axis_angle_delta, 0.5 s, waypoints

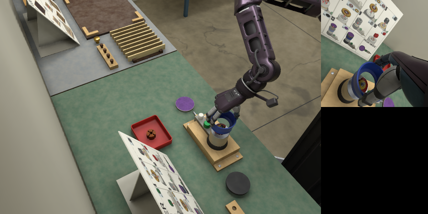R 449 -189 168, 0 0 -100, 97 -25 0, 71, tips 13 -5 105, 20 79 106, 5 79 105, -9 35 47, -18 35 43. Base. Camera 871 156 861, -31 -55 -78, -87 49 0

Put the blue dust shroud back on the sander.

position: -0.2 0.2 -3.8; rotation: -0.63 0.77 0.00 1.0; gripper: 5.6; thumb: 0.1 3.2 0.1; index: -0.1 -1.4 0.1; middle: 0.0 -1.8 -0.2; ring: 0.0 0.0 0.0; little: 0.0 0.0 0.0
base: 0.0 0.0 0.0
